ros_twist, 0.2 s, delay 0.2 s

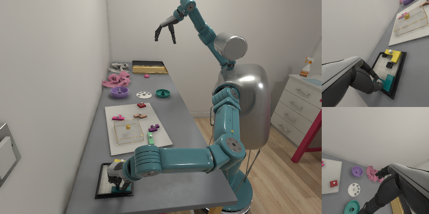R 543 16 407, 0 0 -100, 100 0 0, 96, tips 15 -12 123, 21 106 124, 4 106 125. L 380 715 37, 2 -3 -100, -100 0 -2, 2, tips 15 -34 125, 16 -60 126, 6 -43 69. Camera 127 1035 584, 32 -81 -50, -91 -41 7

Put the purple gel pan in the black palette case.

right_twist: {linear: {x: 0.000, y: 0.000, z: 0.000}, angular: {x: 0.00, y: 0.00, z: 0.00}}
right_gripper: {position: 0.096}
right_thumb: {thumb_x: 0.000, thumb_y: 0.000, thumb_z: 0.000}
right_index: {index_x: 0.000, index_y: 0.000, index_z: 0.000}
right_middle: {middle_x: 0.000, middle_y: 0.000, middle_z: 0.000}
left_twist: {linear: {x: 0.024, y: -0.181, z: 0.064}, angular: {x: 0.02, y: 0.04, z: -0.29}}
left_gripper: {position: 0.012}
left_thumb: {thumb_x: 0.000, thumb_y: 0.016, thumb_z: -0.005}
left_index: {index_x: -0.004, index_y: -0.016, index_z: -0.006}
left_middle: {middle_x: 0.000, middle_y: 0.000, middle_z: 0.011}
